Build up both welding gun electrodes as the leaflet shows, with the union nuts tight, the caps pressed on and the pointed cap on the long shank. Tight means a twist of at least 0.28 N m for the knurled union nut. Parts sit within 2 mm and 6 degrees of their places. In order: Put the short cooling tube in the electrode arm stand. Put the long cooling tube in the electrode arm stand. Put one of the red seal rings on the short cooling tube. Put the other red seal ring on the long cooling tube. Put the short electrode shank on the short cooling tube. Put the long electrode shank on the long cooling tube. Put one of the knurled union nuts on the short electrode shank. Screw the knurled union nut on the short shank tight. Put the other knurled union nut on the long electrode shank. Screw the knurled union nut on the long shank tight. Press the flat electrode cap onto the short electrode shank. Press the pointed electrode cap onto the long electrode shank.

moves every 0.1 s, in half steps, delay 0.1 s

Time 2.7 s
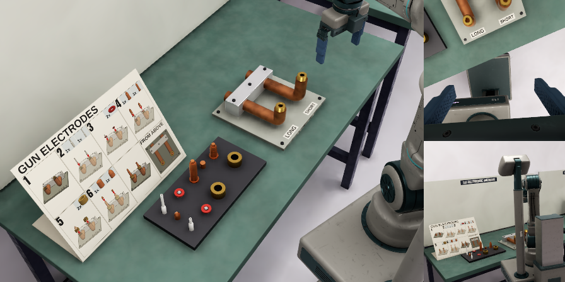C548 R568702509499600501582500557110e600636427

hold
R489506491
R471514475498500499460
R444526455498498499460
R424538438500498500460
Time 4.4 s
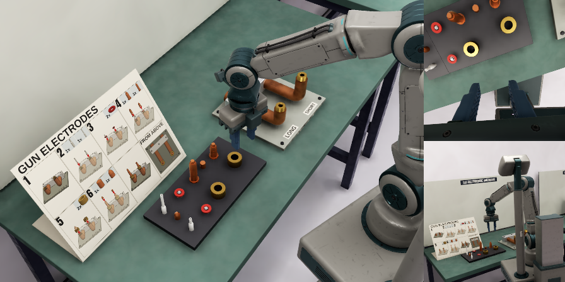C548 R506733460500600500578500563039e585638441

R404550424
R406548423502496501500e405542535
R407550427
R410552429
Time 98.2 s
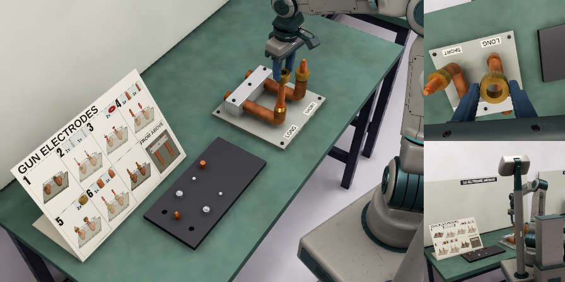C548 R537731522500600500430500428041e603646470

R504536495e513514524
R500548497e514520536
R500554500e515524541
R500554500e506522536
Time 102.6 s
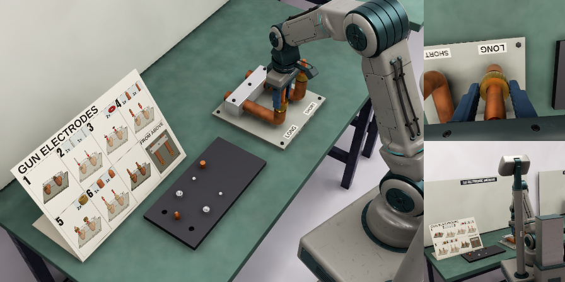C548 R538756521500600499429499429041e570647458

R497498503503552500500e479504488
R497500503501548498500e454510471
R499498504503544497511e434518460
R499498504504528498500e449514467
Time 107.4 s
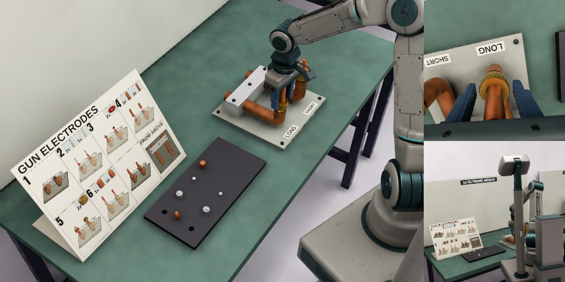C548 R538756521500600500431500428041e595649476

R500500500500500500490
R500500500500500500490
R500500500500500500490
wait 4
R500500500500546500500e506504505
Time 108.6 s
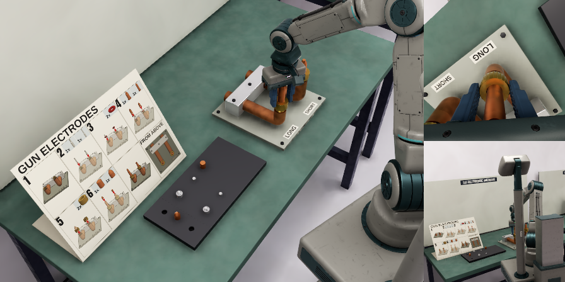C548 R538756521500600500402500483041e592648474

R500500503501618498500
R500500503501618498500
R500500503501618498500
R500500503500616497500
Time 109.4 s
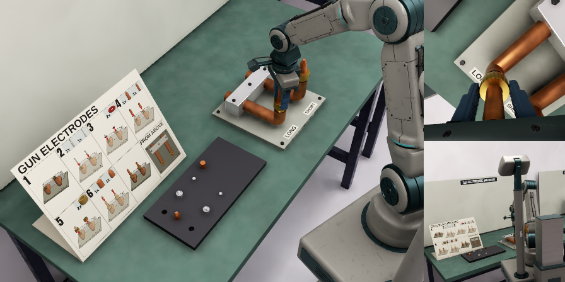C548 R537756521499600500482500598041e584647468

R502500501501618498500
R502500501501616498500
R500500500501616498500
R500500500501616498500
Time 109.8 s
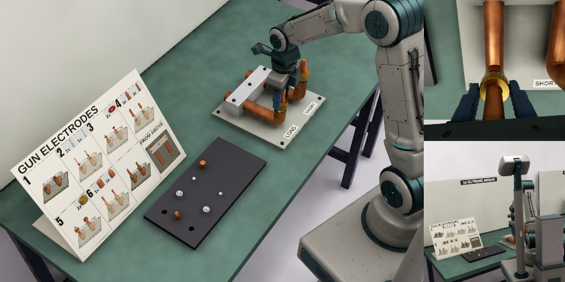C548 R537756522499600500569501572041e579646465

R500500500501616498500
R500500500503616497500
R500500500503618497500
R500500500501618498500
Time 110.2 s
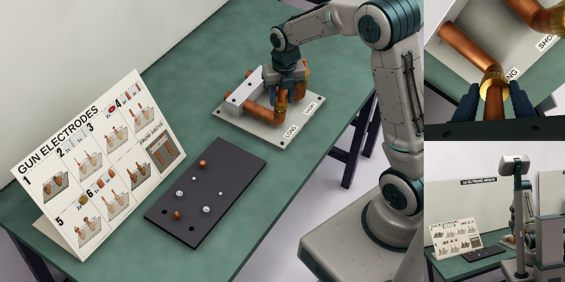C548 R537757522499600500600501508041e576646463

R500500500501616498500
R498500499501616498500
R497498500501616498500
R497498500501616498500
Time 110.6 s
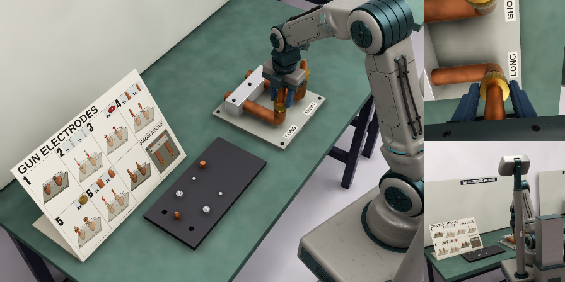C548 R538757522500600500572500431041e572646460

R497498500500618500500
R497498500500618500500
R496498502503616500500
R496498502503616500500
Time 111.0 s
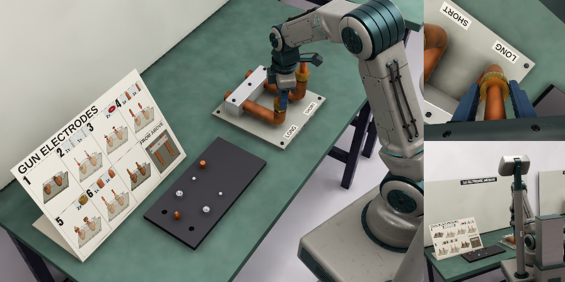C548 R538757521500600500486500401041e566647457

R497498503503616500500
R497498503503618500500
R497498503503610500511e468508478
R497498503503570500500
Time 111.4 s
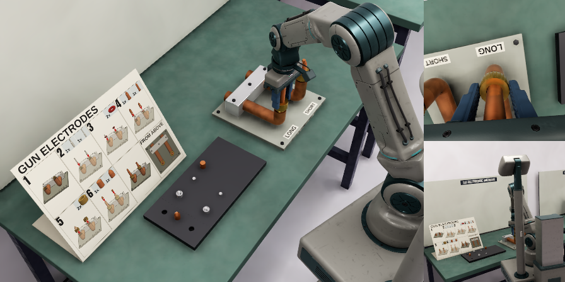C548 R538757521500600499424499435041e562648454

R499498502503528500500
hold
hold
hold
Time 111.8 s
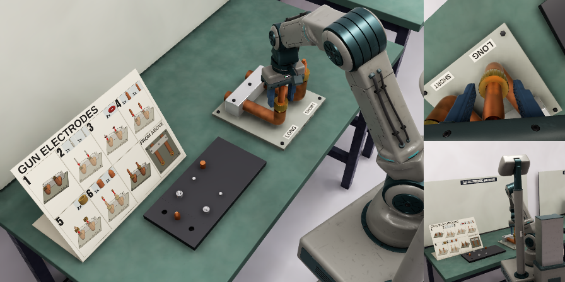C548 R537756522500600500407500462052e559649452

R500502500498452499500e493502496
R500502500498406499500
R500500500500384500500
R502498501499384502500
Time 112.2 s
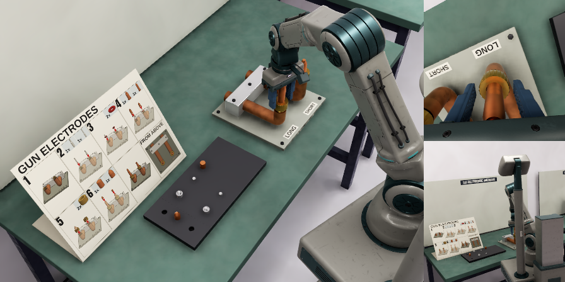C548 R537757522500600500431500428052e561649453

R503500500497384500500
R500502500497384500500
R500500500499384502500
R500500500499384502500
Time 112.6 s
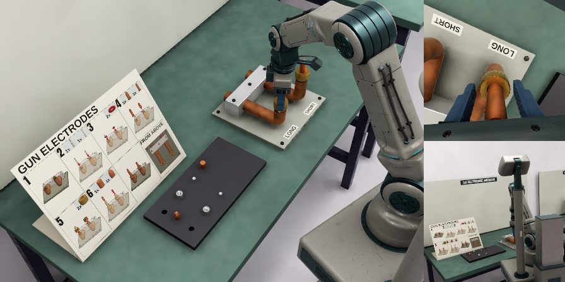C548 R537757522500600500507500400052e566647457

R500500500500382500500
R500500500500382500500
R500500500497384500500
R500500500497384500500
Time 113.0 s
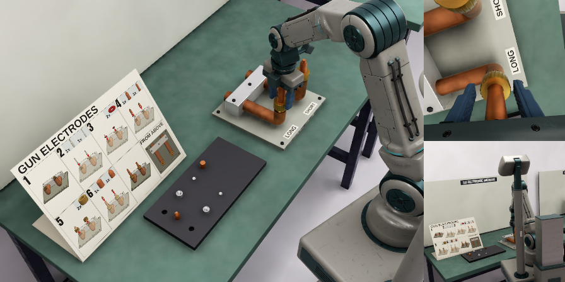C548 R537757522500600501573500431052e570647459

R500500500499384502500
R500500500499384502500
R500500500499384502500
R500500500498384499500
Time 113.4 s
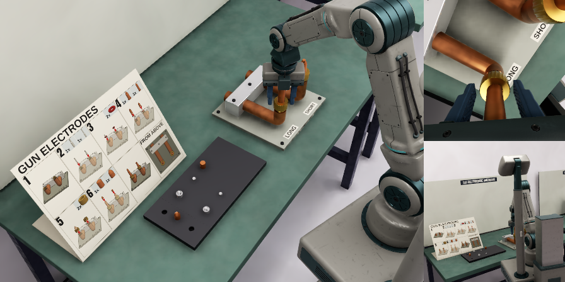C548 R537757522500600500600500507052e574646462

R500500500500384500500
R500500500499384502500
R500500500499382502500
R500500500500382500500
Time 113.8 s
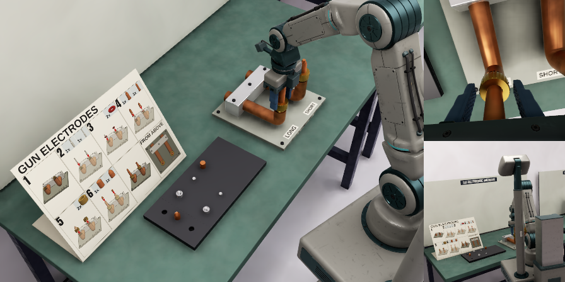C548 R537757522500600500553500585052e579646465

R500500500500384500500
R501500498497384500500
R501500498497384500500
R500500500499384502500
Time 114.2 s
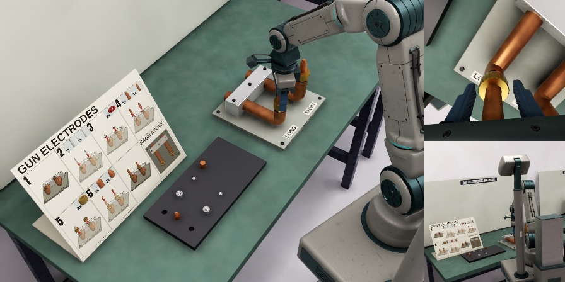C548 R537757522500600499472501596052e583647468

R500500500499384502500
R501500498500384500500
R501500498500384500500
R501500498499384502500
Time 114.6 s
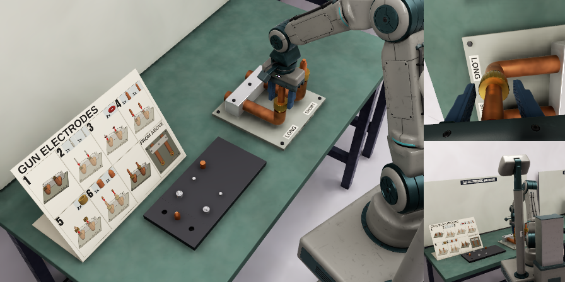C548 R537757521501600500410500544052e587647471

R502500501499382502500
R502500501499382502500
R501500498499384502500
R501500498499392502500e536512525
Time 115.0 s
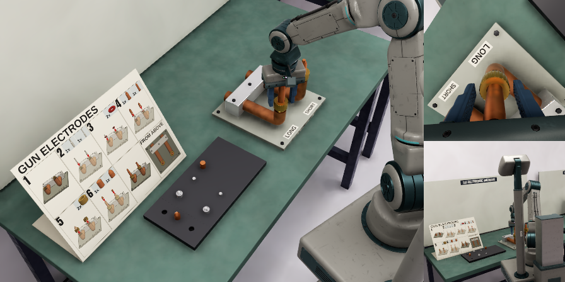C548 R538757522500600500404500472052e591648473

R501500498500430500500
R500500500500472500500
hold
R500500500500502500460
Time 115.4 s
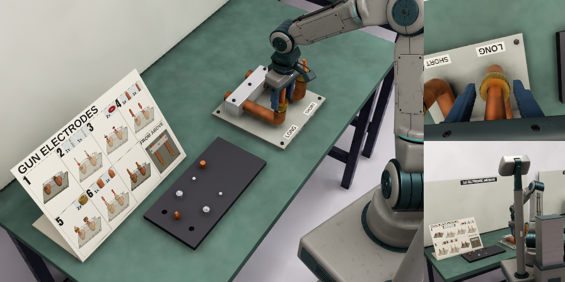C548 R538757521500600500431500428052e595650477

R502500501500502500460
R500500500500500500460
R500500500500500500490
R500500500500500500490
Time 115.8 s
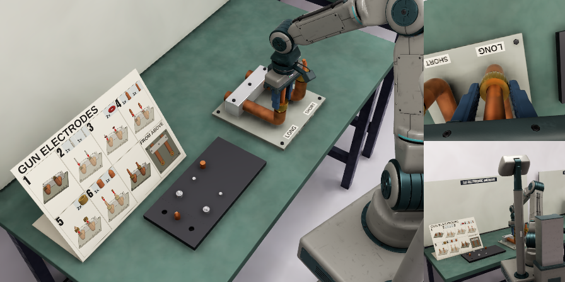C548 R538757521500600500431500428041e595650477

R500500500500500500490
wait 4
R500500500500546500500e506502505
R500500500500594500500
R499500502500616500500
R499500502501616498500
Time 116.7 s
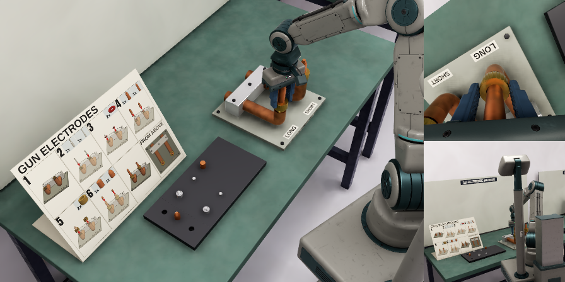C548 R538757521500600500404500473041e594649476

R499500502501616498500
R500500503501618498500
R500500503501618498500
R500500503501616498500
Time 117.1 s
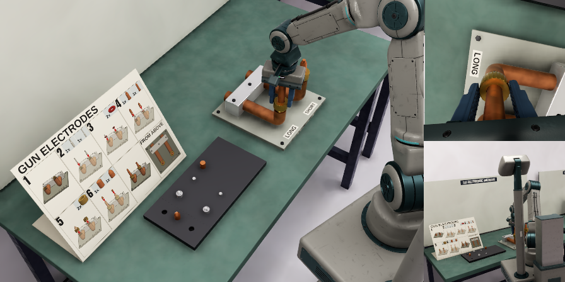C548 R537757521499600500415500553041e589648472

R500500503503616497500
R500500503501616496500
R500500503500618497500
R500500503500618500500
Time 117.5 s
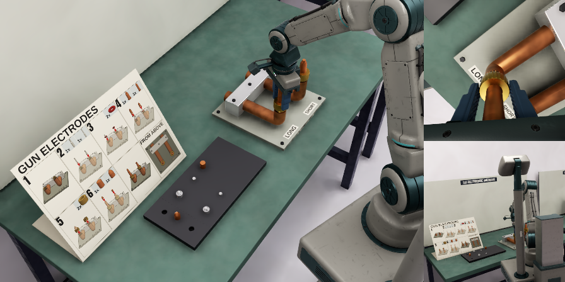C548 R537757521500600500482500598041e584647469

R502500501501616498500
R502500501501616498500
R502500501501616498500
R500500500501618498500
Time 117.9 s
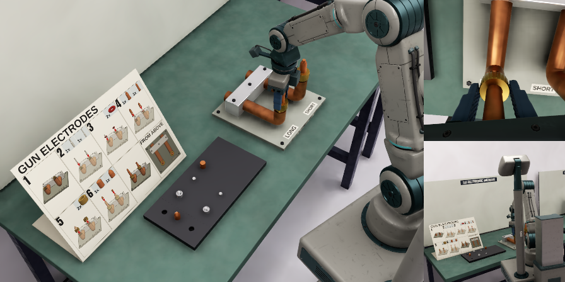C548 R537757522500600500553501585041e581647467

R500500500501618498500
R500500500503616497500
R500500500503616497500
R500500500501616498500
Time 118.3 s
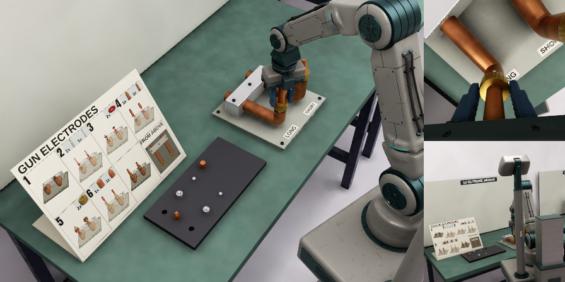C548 R537757522499600500600501507041e576646463

R500498500501616498500
R500498500501616498500
R498498499501618498500
R497498500501618498500
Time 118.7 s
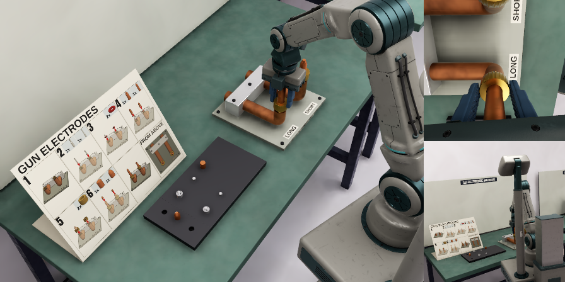C548 R538757522499600500579501439041e573646461

R497498500501616498500
R497498500500616500500
R497498500500616500500
R496498502503616500500
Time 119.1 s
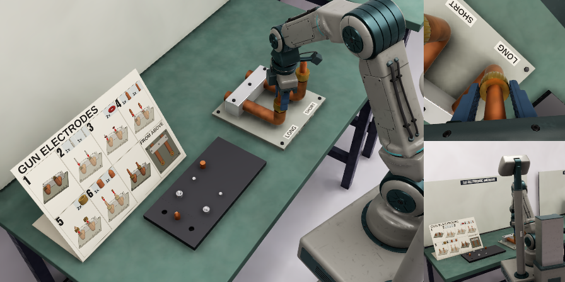C548 R538757521500600500508500400041e569647458

R496498502503618500500
R497498503503618500500
R497498503503616500500
R497498503504608498511
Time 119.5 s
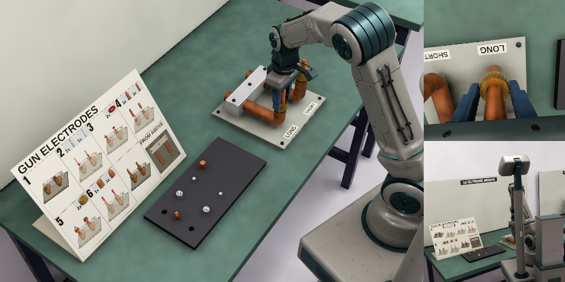C548 R538757521500600499424499435041e562649455

R497498503504570498500e474506481
R499498502503528500500
hold
hold
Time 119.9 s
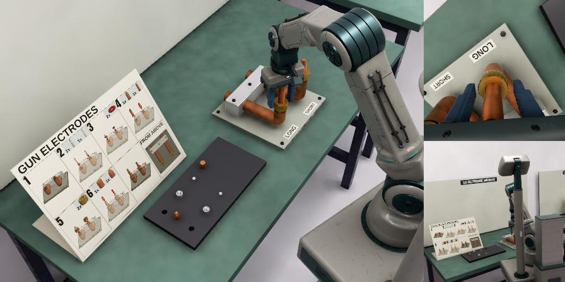C548 R537757522500600500408500462052e559649452

hold
hold
R500500500498456499500e494502498
R500500500498412499500
R500502500499390502500
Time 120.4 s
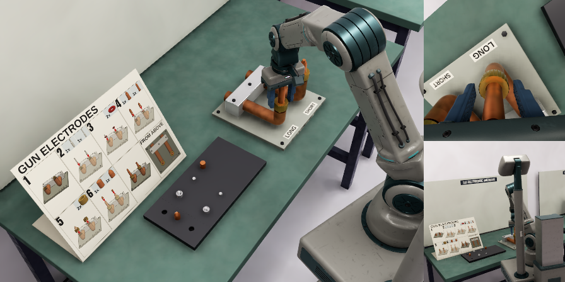C548 R537757522500600500412500452052e559649452

R502500501499388502500
R502500501499388502500
R498500499500388500500
R501500498498390499500
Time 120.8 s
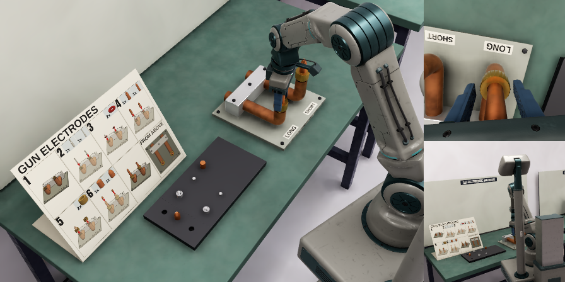C548 R537757522500600500473500404052e564648455

R501500498498390499500
R499500502497388500500
R500500500499388502500
R502500501499388502500
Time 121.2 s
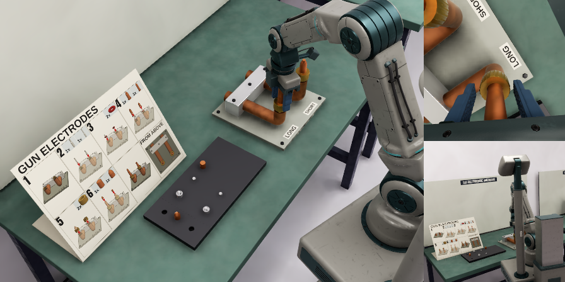C548 R537757522500600500550500413052e568647458

R500500500499390502500
R500500500497390500500
R500500500498388499500
R500500500500388500500
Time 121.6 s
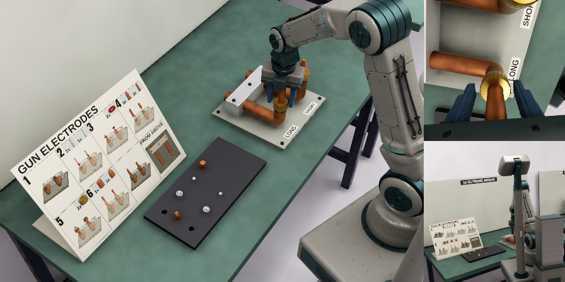C548 R537757522500600500599500485052e573646462

R500500500499388502500
R500500500499390502500
R500500500499390502500
R500500500500388500500
